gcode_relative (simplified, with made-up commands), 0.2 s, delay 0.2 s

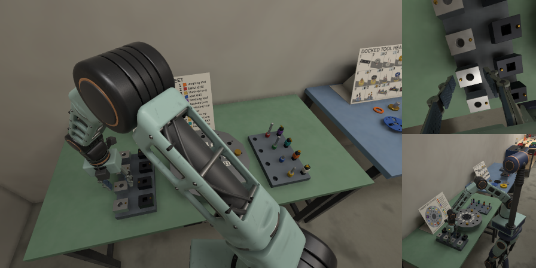R 309 462 59, 0 0 -100, 24 -97 0, 66. Base. Camera -2 137 724, 65 2 -76, 3 -100 0

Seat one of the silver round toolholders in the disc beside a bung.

G91 G1 X0.1 Y0.1 Z-3.0 A0.2 B0.0 C0.0 S66.1
